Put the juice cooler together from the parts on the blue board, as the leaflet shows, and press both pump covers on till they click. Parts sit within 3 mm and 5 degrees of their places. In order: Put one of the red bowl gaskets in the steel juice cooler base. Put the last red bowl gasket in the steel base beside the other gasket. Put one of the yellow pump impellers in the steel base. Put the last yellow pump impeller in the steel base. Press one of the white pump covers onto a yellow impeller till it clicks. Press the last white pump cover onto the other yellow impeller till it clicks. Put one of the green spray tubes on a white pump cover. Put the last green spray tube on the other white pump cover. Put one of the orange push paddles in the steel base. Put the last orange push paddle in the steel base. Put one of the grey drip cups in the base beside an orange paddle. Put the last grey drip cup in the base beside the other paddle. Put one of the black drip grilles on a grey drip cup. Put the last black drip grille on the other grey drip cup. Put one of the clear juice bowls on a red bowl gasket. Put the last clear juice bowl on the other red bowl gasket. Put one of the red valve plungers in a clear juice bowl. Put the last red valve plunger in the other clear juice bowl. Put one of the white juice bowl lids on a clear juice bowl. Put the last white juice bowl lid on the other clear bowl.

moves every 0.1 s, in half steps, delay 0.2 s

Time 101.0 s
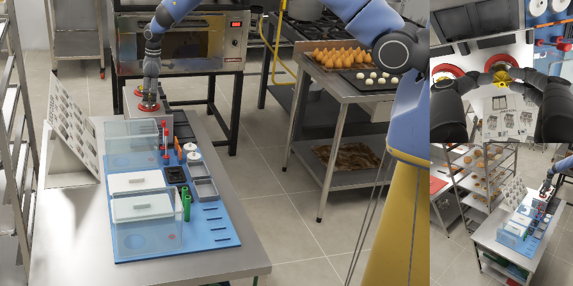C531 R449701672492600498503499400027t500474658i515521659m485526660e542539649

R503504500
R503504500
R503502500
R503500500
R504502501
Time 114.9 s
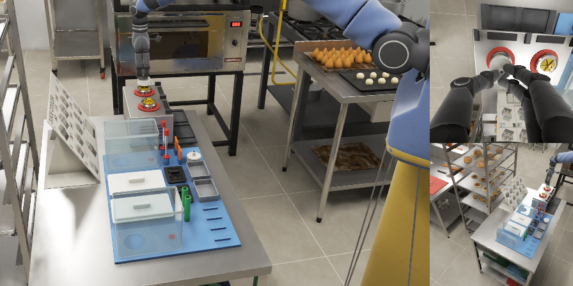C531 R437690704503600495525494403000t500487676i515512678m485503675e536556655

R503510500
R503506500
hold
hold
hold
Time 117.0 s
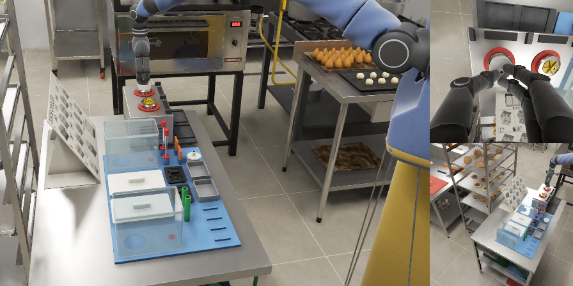C531 R437695704504600492525492404000t500487676i515512678m485502675e535559657

R506504500
R503506500
R503508500
R503498500500500500500
hold
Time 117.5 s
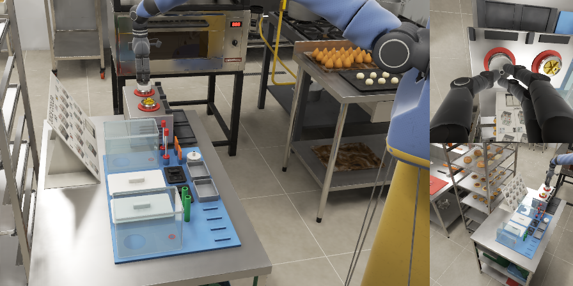C531 R437695704503600493525492403000t500487675i515512678m485502675e535559657

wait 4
Rt500505499
R504498499t500502499i500495498
Rt500499500i500501500m500501500
Rt500498500i500502500m500502500
Rt500497500i500503500m500503500
Rt500496500i500504500m500504500
Rt500490501i500508500m500514502
Rt500488501i500506500m500514502
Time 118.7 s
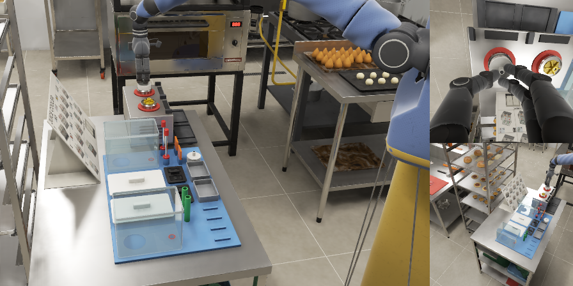C531 R437695704503600493525492403002t500486675i515515678m485505675e535559657

Rt500487502m500512502
R504498501t500490502
Rt500492502m500503501
R504486501t500496502
R503464500t500504500m500501500
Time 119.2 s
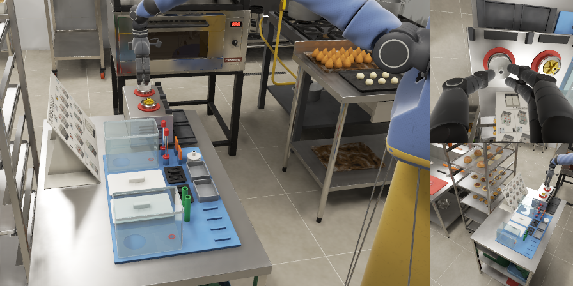C531 R437695704504600493525492403026t500472676i515521678m485520678e535559657

R513450490t500506500m500501500
R528448472t500506499
R547456451
R563468435503502500500t500501500i500501500m500501500
R570482426
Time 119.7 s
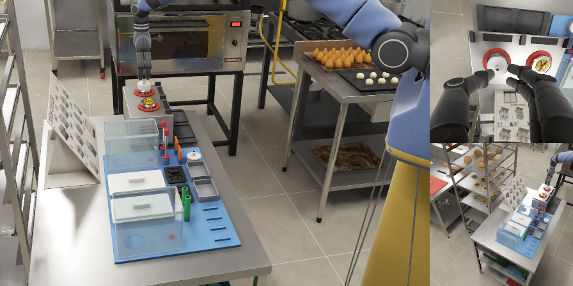C531 R440686700503600493525492403023t500476677i515521678m485521678e540546654

R571494421m500501500
R573508423e514464477
R571518424500502500500e509472477
R570526426t500499500i500501500m500501500
R568532427
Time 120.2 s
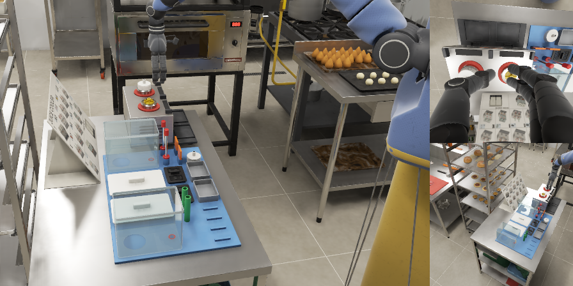C531 R459685679502600495524494403023t500477677i515522678m485522678e548527646

R567540426500500497500
R564544428501500499500
R560550430e485512490
R558554428500502500500e479520493
R553556428e476526496
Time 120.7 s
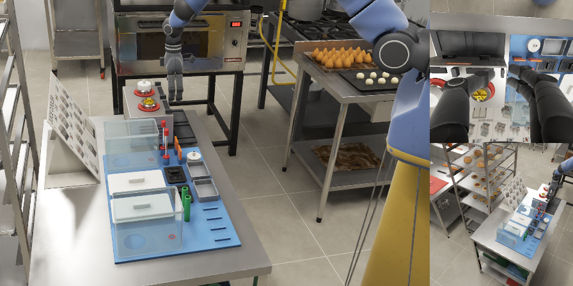C531 R476696659502600496523496403025t500476677i515523678m485523678e550523642

R550560428
R549562432500500500500
R546564432501500501500
R539564439
R529558452
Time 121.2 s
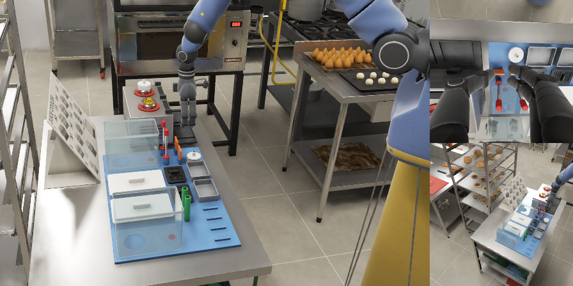C531 R488713639502600497522497403025t500476677i515523678m485523678e544529641

R519548473e467550501
R511540489500502500500
R506524497
R503506500
hold
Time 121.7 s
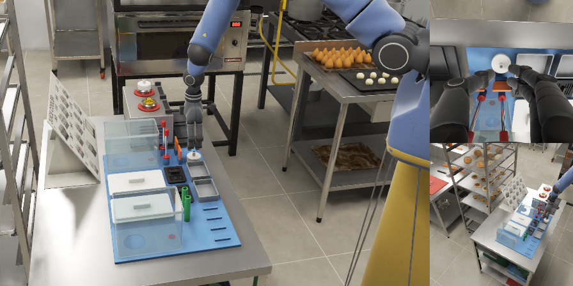C531 R493727630502600498521498402025t500476677i515523678m485523678e538539641

hold
R503500500t500502500i500499500m500499500
R501512501t500502499i500498499
R500524503t500505498i500496499m500496499
R500528503t500501500i500499500m500499500
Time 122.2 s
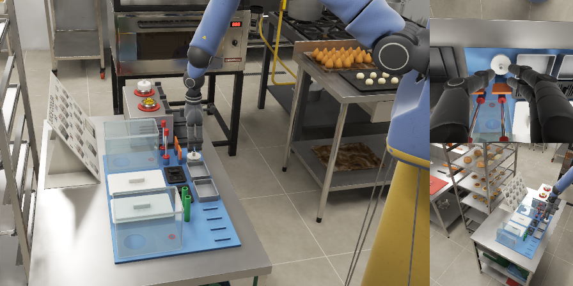C531 R493728630502600498521497402024t500477677i515523678m485523678e537540642

R501524501t500504499i500497499m500497499
R504512501t500507498i500495498m500495498
Rt500500501i500499500m500499500
R504496499t500501500i500498500m500498500
Rt500498501i500502501m500502501
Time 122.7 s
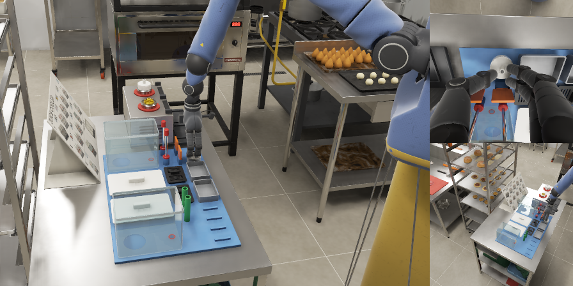C531 R493735631502600498521497402012t500483675i515518676m485518677e535545643

Rt500503499i500499500m500499500
Rt500503501i500497501m500497501
Ri500497501
Rt500503501i500496501m500496501
Rt500504500i500495500m500495500
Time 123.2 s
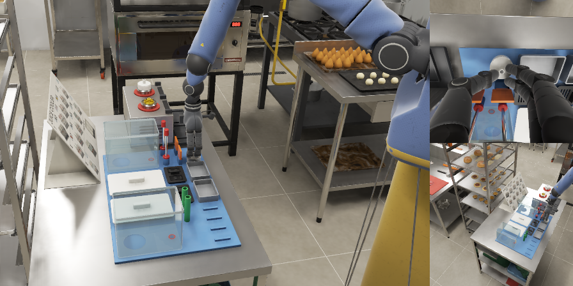C531 R493735631502600498521497402009t500484676i515516678m485516678e535545643

Rt500505500i500495500m500495500
Rt500499500i500499500m500494500
Rt500499500i500500499m500495500
Rt500504498i500495498m500498499
Rt500509497i500493498m500497498
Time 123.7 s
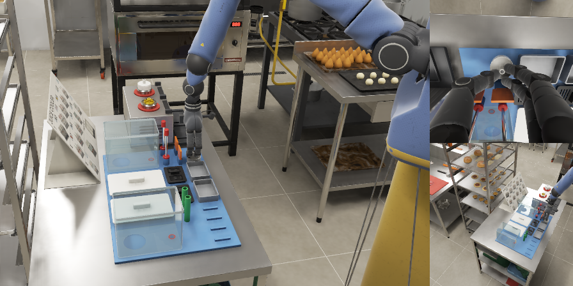C531 R493735631502600498521497402004t500485677i515514679m485509678e535545643

Rt500512495i500490497m500496497
Rt500510496
R503492500i500489496
R501476501
R501456504
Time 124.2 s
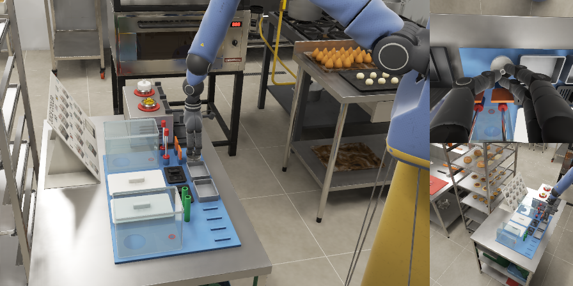C531 R493734631502600498521497402000t500489676i515514679m485505676e535545643

R497432514501498501500
R491418525e527448487
R481412541500498500500e528450489
R471412551499498499500e528458495
R461412552e527464496
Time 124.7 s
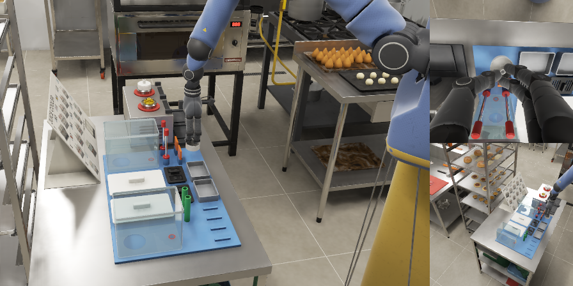C531 R491717636501600499523498403000t500489676i515514679m485505676e543531640

R457414548e521470496
R449414545500498500500e516478496
R443420539e509488497
R435428542500498500500e497502497
R429440548e486516500
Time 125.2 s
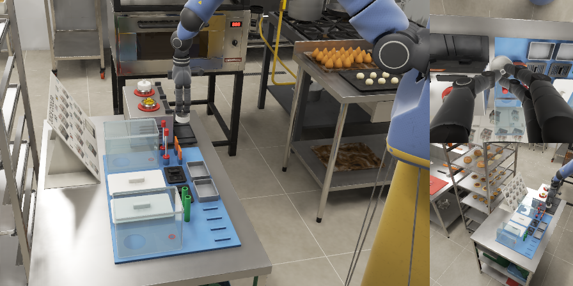C531 R477694649502600498524497403000t500489676i515514679m485505676e551520638

R423454553
R419466557500498500500
R419476557
R422484557
R440498548
